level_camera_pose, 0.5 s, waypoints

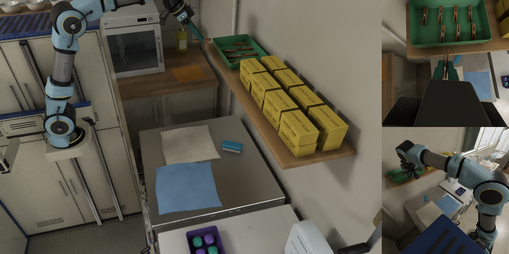R 24 490 1162, 56 82 3, 5 1 -100, 11. Camera 1023, -2 64 77, 100 4 0
R506622540556582503505501400011

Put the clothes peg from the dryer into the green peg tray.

R535624555557582504505501400000
